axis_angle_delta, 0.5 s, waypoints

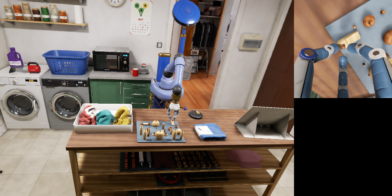R 571 -66 60, 0 0 -100, 46 -89 0, 21, tips 0 -18 147, 16 9 147, -16 10 147. Base. Camera 1792 -532 860, -88 17 -44, 15 99 7

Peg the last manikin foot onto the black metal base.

position: 0.0 0.0 -1.8; gripper: 2.1; index: 0.0 0.0 0.0; middle: 0.0 0.0 0.0
base: 0.0 0.0 0.0
